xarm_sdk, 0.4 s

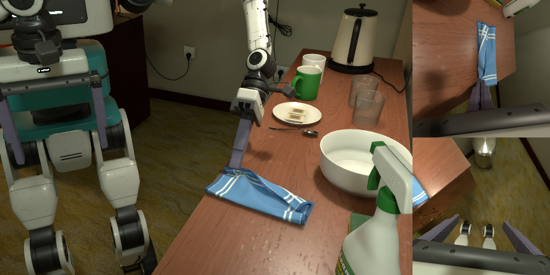R 440 3 967, 0 0 -100, 0 -100 0, 128. L 418 358 824, 52 -49 -70, 51 -48 72, 2. Camera 1045 34 1315, -80 32 -51, 37 93 0
right.set_servo_cartesian([440.5, 2.8, 966.9, 180.0, 0.0, 0.0])
right.set_gripper_position(850)
left.set_servo_cartesian([418.3, 357.6, 823.6, 134.2, 0.2, 46.7])
left.set_gripper_position(13)

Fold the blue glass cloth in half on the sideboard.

left.set_servo_cartesian([417.1, 360.2, 824.5, 134.1, 0.2, 46.6])
left.set_gripper_position(132)
